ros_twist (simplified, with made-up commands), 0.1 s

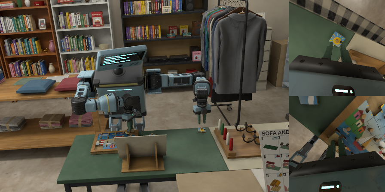R 334 67 66, -1 0 -100, 88 -48 -1, 11. L 309 554 71, 0 0 -100, -19 98 0, 26. Base. Camera 1976 233 962, -93 -3 -38, -1 100 -6

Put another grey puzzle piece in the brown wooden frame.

right_twist: {linear: {x: 0.000, y: 0.000, z: -0.050}, angular: {x: 0.00, y: 0.00, z: 0.00}}
right_gripper: {position: 0.000}
left_twist: {linear: {x: 0.000, y: -0.001, z: -0.090}, angular: {x: 0.00, y: 0.00, z: 0.00}}
left_gripper: {position: 0.026}
cmd_vel: {linear: {x: 0.000, y: 0.000}, angular: {z: 0.00}}
